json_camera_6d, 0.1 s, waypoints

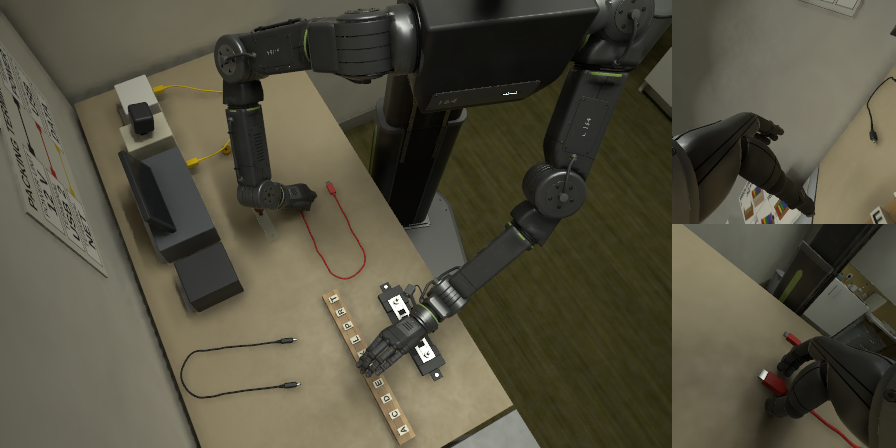R -101 -56 1332, -4 34 94, 91 -37 17, 37, tips 12 15 105, 20 64 106, 5 64 105, -8 34 55, -18 32 50. L 82 281 1038, -46 84 29, 63 8 77, 81, tips 13 10 103, 18 -89 104, 3 -90 105, -11 -90 102, -24 -88 86. Base. Camera 1198, 1 -42 -91
{"right": {"position": [-0.101, -0.056, 1.332], "rotation": [-0.408, -0.864, 0.294, 0.912, -0.373, 0.170], "gripper": 0.037, "thumb": [0.012, 0.015, 0.105], "index": [0.020, 0.064, 0.106], "middle": [0.005, 0.064, 0.105], "ring": [-0.008, 0.034, 0.055], "little": [-0.018, 0.032, 0.050]}, "left": {"position": [0.082, 0.281, 1.038], "rotation": [-0.620, -0.544, 0.565, 0.632, 0.080, 0.771], "gripper": 0.081, "thumb": [0.013, 0.010, 0.103], "index": [0.018, -0.089, 0.104], "middle": [0.003, -0.090, 0.105], "ring": [-0.011, -0.090, 0.102], "little": [-0.024, -0.088, 0.086]}, "base": [0.000, 0.000, 0.000]}

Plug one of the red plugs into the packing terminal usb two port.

{"right": {"position": [-0.102, -0.055, 1.336], "rotation": [-0.408, -0.866, 0.289, 0.912, -0.371, 0.177], "gripper": 0.025, "thumb": [0.012, 0.021, 0.105], "index": [0.020, 0.058, 0.106], "middle": [0.005, 0.059, 0.106], "ring": [-0.008, 0.034, 0.055], "little": [-0.017, 0.032, 0.050]}, "left": {"position": [0.081, 0.280, 1.038], "rotation": [-0.630, -0.540, 0.559, 0.629, 0.068, 0.774], "gripper": 0.081, "thumb": [0.013, 0.010, 0.103], "index": [0.018, -0.089, 0.104], "middle": [0.003, -0.089, 0.105], "ring": [-0.011, -0.090, 0.102], "little": [-0.024, -0.088, 0.086]}, "base": [0.000, 0.000, 0.000]}
